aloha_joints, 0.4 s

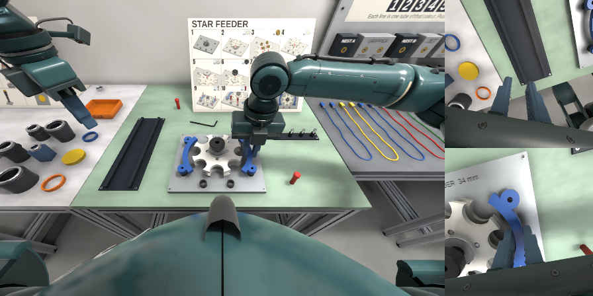R joints 94 32 -89 115 94 -90 83, 382 -74 42, 1 2 -100, 0 -100 -2, 15. L joints 115 66 -90 115 110 -106 17, 373 290 161, -1 -1 -100, -57 -82 1, 22. Torso joints 246. Base. Head 0 49. Camera 107 0 371, 66 0 -75, 0 -100 0
[2.005, 1.153, -1.579, 2.006, 1.914, -1.845, 0.295, 0.20, 1.634, 0.551, -1.545, 1.999, 1.636, -1.579, 1.453, 0.13, 0.246, 0.000, 0.000, 0.000, 0.001, 0.850]

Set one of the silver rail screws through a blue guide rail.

[2.005, 1.153, -1.579, 2.006, 1.914, -1.845, 0.295, 0.20, 1.639, 0.551, -1.541, 1.998, 1.642, -1.583, 1.453, 0.26, 0.246, 0.000, 0.000, 0.000, -0.001, 0.848]
